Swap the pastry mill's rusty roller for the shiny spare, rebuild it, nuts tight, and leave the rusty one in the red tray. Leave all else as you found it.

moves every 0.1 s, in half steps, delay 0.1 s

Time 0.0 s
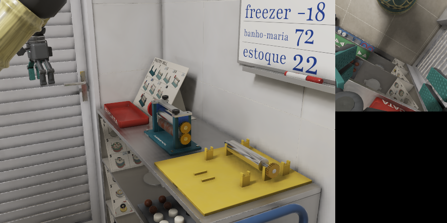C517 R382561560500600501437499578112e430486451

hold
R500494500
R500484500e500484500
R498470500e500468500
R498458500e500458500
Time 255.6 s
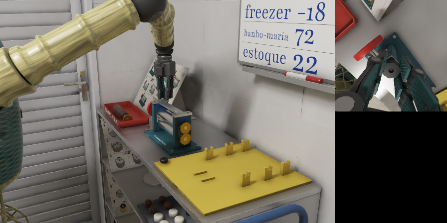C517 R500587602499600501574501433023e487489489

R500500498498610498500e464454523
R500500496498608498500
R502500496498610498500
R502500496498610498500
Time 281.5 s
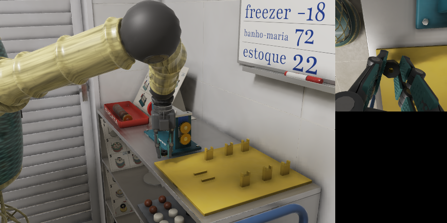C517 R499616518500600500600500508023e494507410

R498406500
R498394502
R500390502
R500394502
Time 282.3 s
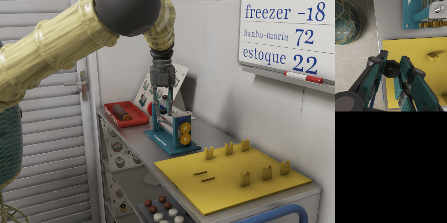C517 R499577518500600500600500508023e485493403

R506490514500470500500e508508508
R506492514500466500500
R506494518500464500500
R506496522500462500500
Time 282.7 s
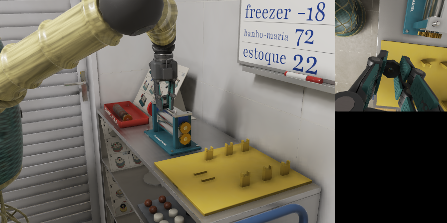C517 R500574522500600500595500531023e487494406

R506498522500462500500
R508498522500464500500
R510498522500464500500
R508498522500462500500
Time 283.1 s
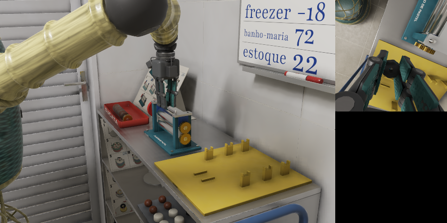C517 R502574527500600500582500557023e489494411

R508498522502462500500
R508498522502464500500
R508498522500464500500
R508500524500462498500
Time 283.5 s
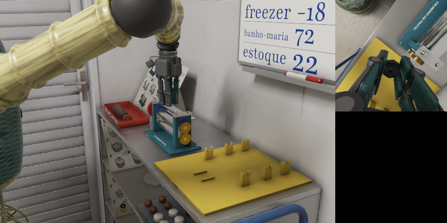C517 R504573531500600500563500578023e491496415

R508500524500462498500
R506498522500464500500
R506496522500464500500
R508498522500462500500
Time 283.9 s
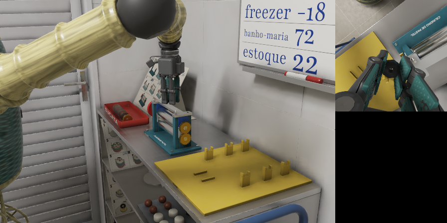C517 R505573536500600500539500592023e493497419

R508500522500462500500
R508500522500464500500
R508498522500464500500
R508498522500464500500
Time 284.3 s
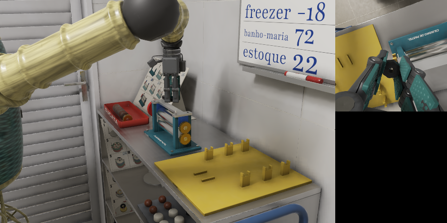C517 R507573541500600500511500599023e495498424

R508500522500462500500
R508502520500462500500
R506504516500464500500
R504506512500468500500
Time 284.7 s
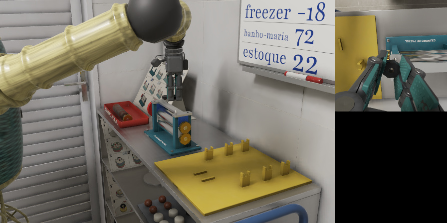C517 R509573545500600500486500599023e496500427

R502508510500474498500
R504524512500484498500
R504540514
R502542510
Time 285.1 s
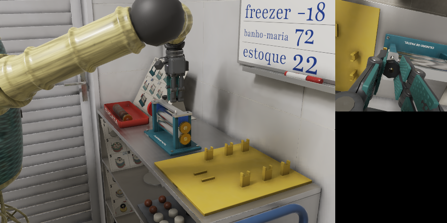C517 R510576547501600500467500594023e497502430

R500532504502500500500
R498516500
hold
R500500500
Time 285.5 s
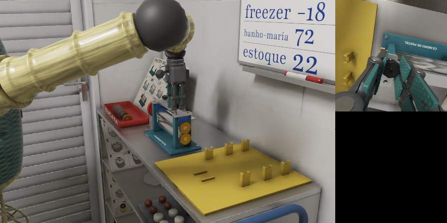C517 R510583548500600500467500594023e499504431

hold
hold
R498502500
R498504500
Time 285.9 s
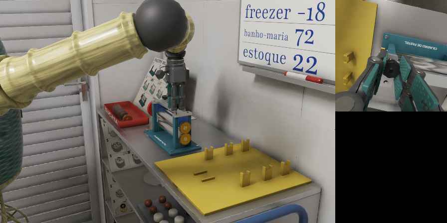C517 R510583548500600500467500594023e499505431

R498508500
R498510500
R500508500
R500504500
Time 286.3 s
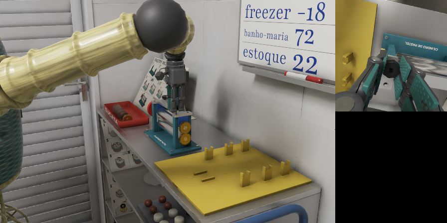C517 R510585548500600500467500594023e499505431

hold
hold
hold
hold
hold
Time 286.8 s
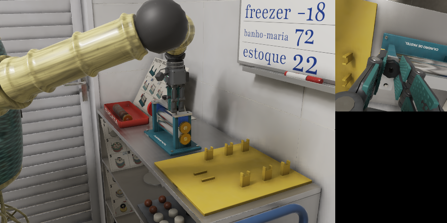C517 R510585548500600500467500594023e499505431

hold
R498502500
R498508500
R500510500e504512502
R500510502
hold
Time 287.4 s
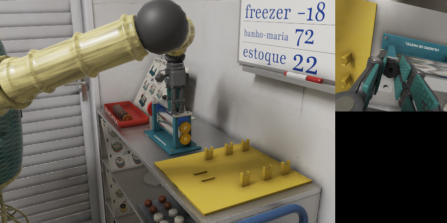C517 R510587548500600500467500594023e499507431

R500502500500508502500
R500504500500544500500
R500504500500582500500
R500504500500602500500
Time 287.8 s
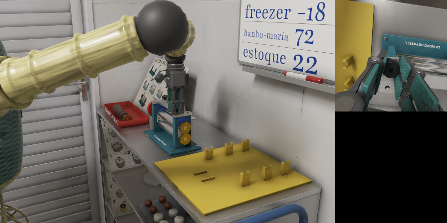C517 R510587548500600500489500599023e499505432

R500504500500606500500
R500504500500604500500
R500504500500604500500
R500504500500606498500
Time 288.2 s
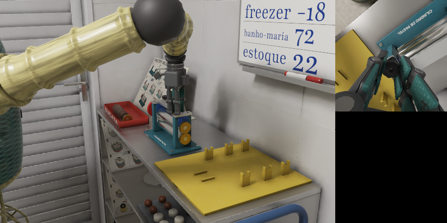C517 R510587548500600500554500584023e497501433

R500504500500606498500
R500504500500606498500
R500504500500604498500
R500504500500604498500e490476510
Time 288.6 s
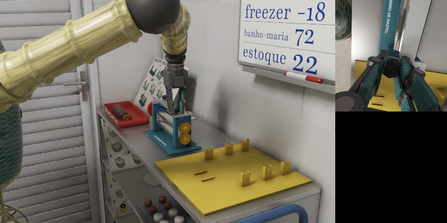C517 R510587548500600500599500511023e494493436

R500504500500606498500
R500504498498604498500
R500504498498604498500
R500504498498606498500
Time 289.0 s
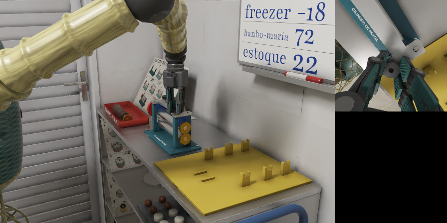C517 R510587548499600500583501445023e492488437

R500504498498610498500
R500504498498610498500
R500504498498610498500
R500504498498610500500
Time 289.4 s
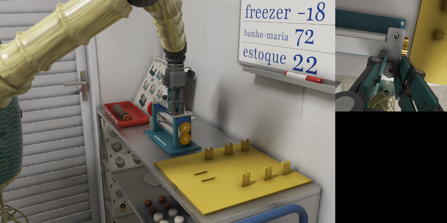C517 R510587549500600501508501400023e486478443

R500504498498610500500
R500504498498600498500
R502504498498570498500
R502504498498540500500
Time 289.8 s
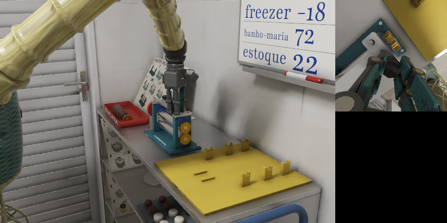C517 R510587549500600501437501423023e481469449

R502504496498518500500
R502504498498506500515
R502504498498500500514
hold
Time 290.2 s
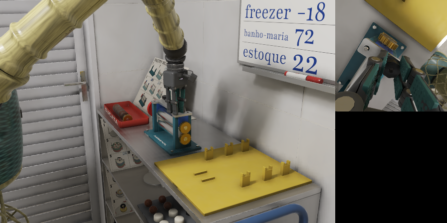C517 R510588548500600501428500431031e480469450

R498498500
R498498500498482500500
R498498502500440500500
R500500502500406500500
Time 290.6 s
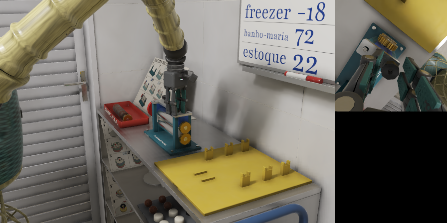C517 R510588548500600500436500423037e482471448

R500500498500394500500
R500500500500392502500
R498500502500390502500
R498500502500392500500
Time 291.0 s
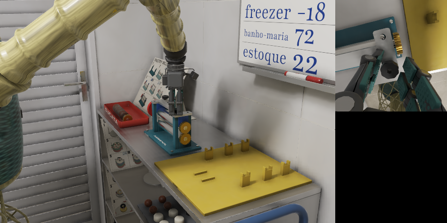C517 R510587548500600500511500401037e488481441

R500500502500394500500
R498500500500396500500
R498498500500398502500
R498498502500396502500
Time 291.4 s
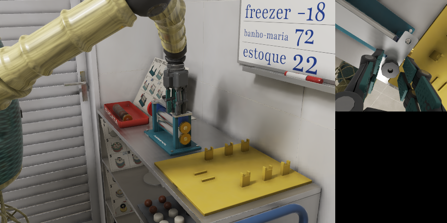C517 R510587548500600500580500439037e492489437

R500500502500396500500
R500500502500396500500
R498500500500396502500
R500500500500396500500
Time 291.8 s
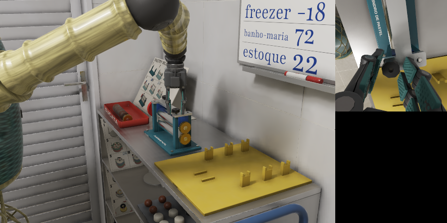C517 R510587548500600500599500514037e495496434

R500500500500396500500
R498498502500396500500
R498500502500398502500
R498500502500396502500
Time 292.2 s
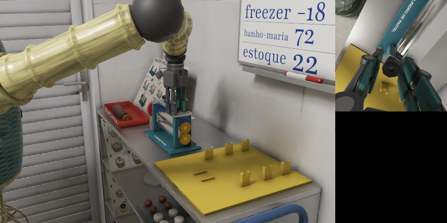C517 R510587548500600500560500580037e498502433

R500500500500396500500
R500500500500396500500
R498498502500396500500
R498498502500396500500
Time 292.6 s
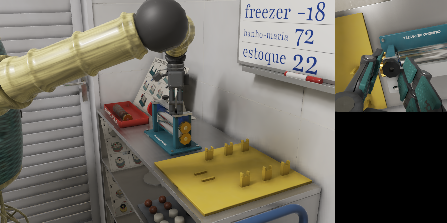C517 R510587548500600500485500599037e499507431

R500498500500412500500
R500500500500440500500
R498500500500466500477
R498500500500484500500
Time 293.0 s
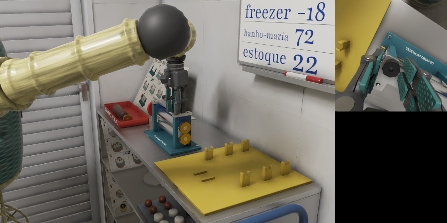C517 R510587548500600500434500575037e500509431

hold
hold
hold
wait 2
R500500502500544500500
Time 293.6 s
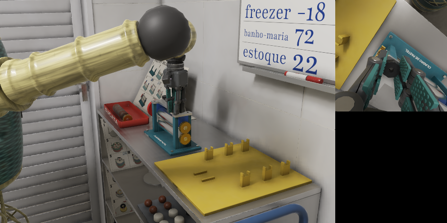C517 R510587548500600500431500572023e500509431

R500500502500588500500
R500500502500604500500e496486508
R500500500500604500500
R500500500500604500500
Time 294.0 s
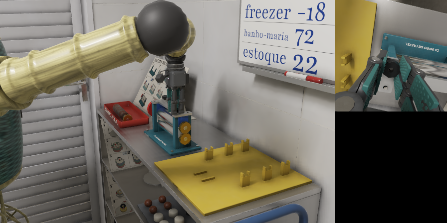C517 R510587548500600500486500599023e499506431

R500500500498604500500
R500500500500604498500
R500500500500604498500
R500500500498604500500
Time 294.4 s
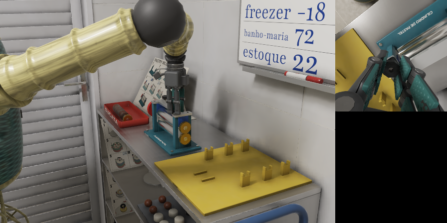C517 R510587548500600500560500580023e497500433

R500500500500606500500
R500500500500604498500
R500500500498604500500
R500500500498604500500
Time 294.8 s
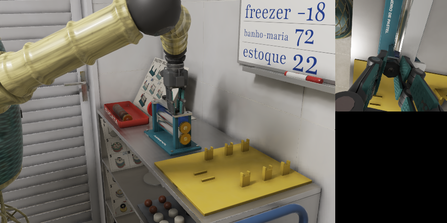C517 R510587548500600500599500513023e495494435

R500500500498604498500e488472512
R500500498498604498500
R500500498500604498500
R500500498498606498500
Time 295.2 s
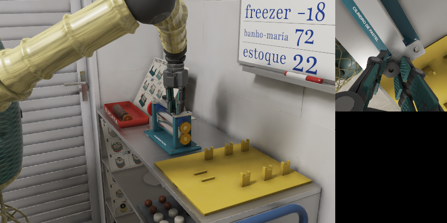C517 R510587548500600500585501447023e492489437

R500500498498606500500
R500500498498608498500
R500500498498610498500
R500500498498610500500
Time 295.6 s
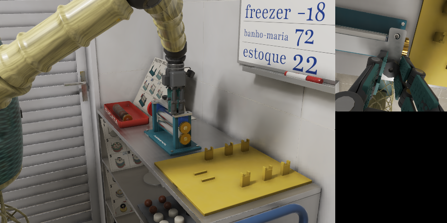C517 R510587549500600501510501400023e487479442

R500500498498610500500
R500500498498600498500
R500500498498572498500
R500500498498544500500
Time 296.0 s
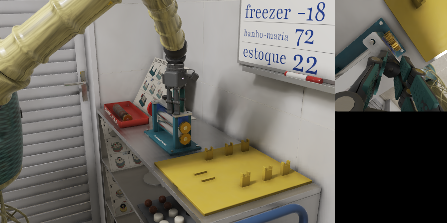C517 R510587549500600501439500421023e481470448

R502500498498520500500
R500500498498506500514
hold
R500498498
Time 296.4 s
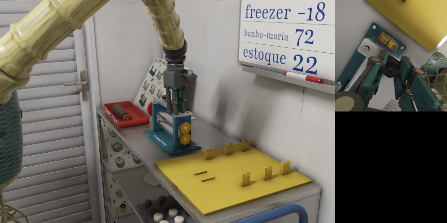C517 R510587548500600500428500431035e480469449

hold
R498498502500484500500
R500500502500444500500
R500502500500408500500
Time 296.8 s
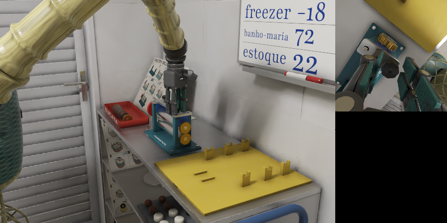C517 R510587548500600500435500424037e482471447

R500502500500392500500
R500500502500390500500
R498500502500390502500
R498500502500390502500
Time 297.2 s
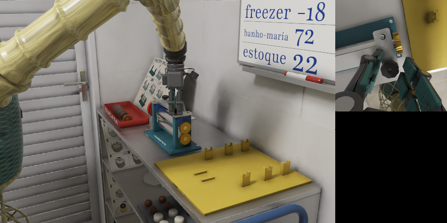C517 R510587548500600500510500401037e488481441

R500500500500394500500
R500500500500394500500
R498500502500396500500
R498500502500398502500
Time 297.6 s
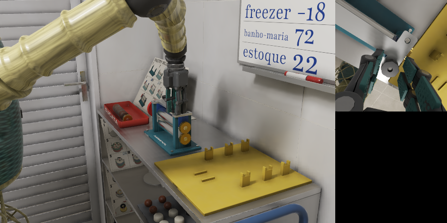C517 R510587548500600500579500439037e493489437

R498500500500396502500
R500500500500394500500
R498500502500396500500
R498498502500396500500
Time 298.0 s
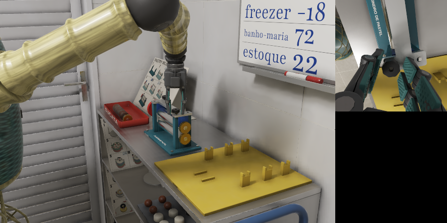C517 R510587548500600500599500513037e495496434

R498500502500396502500
R500500500500396502500
R500502500500396500500
R500500500500396500500
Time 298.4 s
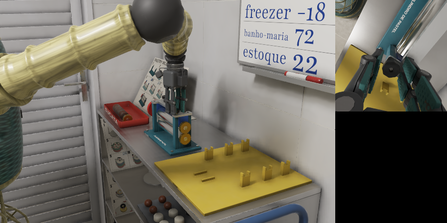C517 R510587548500600500560500580037e498502432

R498500502500396500500
R498498502500396500500
R498500500500396500500
R500500500500396500500
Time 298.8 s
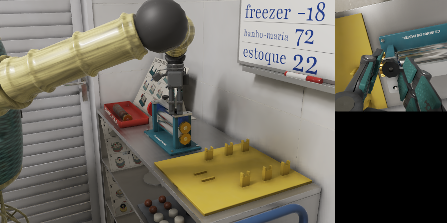C517 R510587548500600500486500599037e499507431

R500500502500410500500
R498500502498438500500
R498500500498462500477
R498498500500482500500
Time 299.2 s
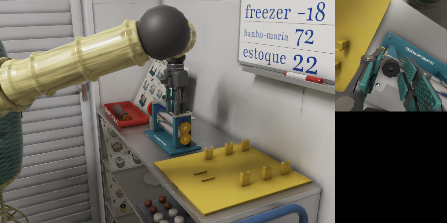C517 R510587548500600500434500575037e500509431

R500498500500494500500
hold
R500500502
hold
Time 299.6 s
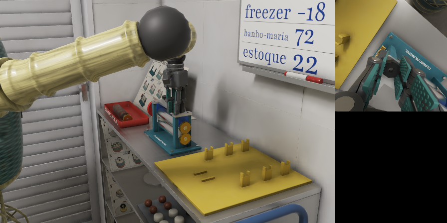C517 R510587548500600500430500571023e500510431

hold
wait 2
R500500502500544500500e500498498
R500500502500588500500
R500500502500604498500
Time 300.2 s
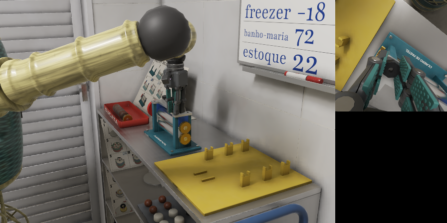C517 R510587548500600500448500585023e500509431

R500500500500604498500
R500500500500604498500
R500500500500606498500
R500500500500604498500
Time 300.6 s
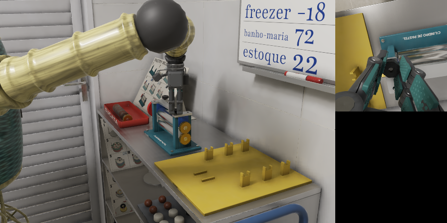C517 R510587548500600500523500597023e498503432

R500500500500604498500
R500500500500604498500
R500500500500604498500e492480508
R500500500500606498500
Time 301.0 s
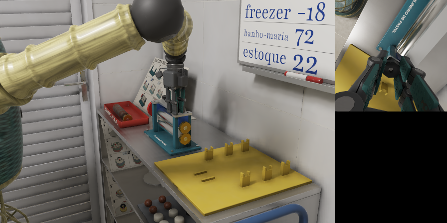C517 R510587548500600500586500552023e496498434

R500500500498604498500
R500500500498604498500
R500500498500602498500
R500500498500604498500
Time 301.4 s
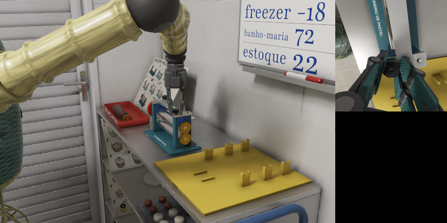C517 R510587548500600500597501476023e494492436

R500500498498604498500
R500500498498604498500
R500500498498608498500
R500500498498610500500
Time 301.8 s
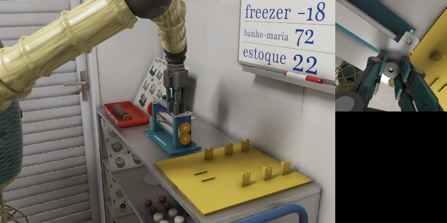C517 R510587549500600501559501419023e491486438

R500500498498608500500
R500500498498608498500
R500500498498610498500
R500500498498602500500
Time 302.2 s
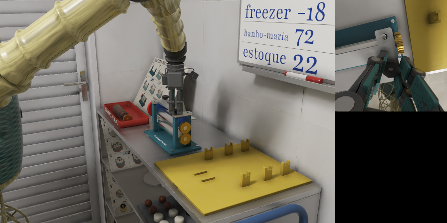C517 R510587549500600501471501404023e484475445

R500500498498576500500
R500500498498544500500
R500500498498520500500
R500500498498506500514
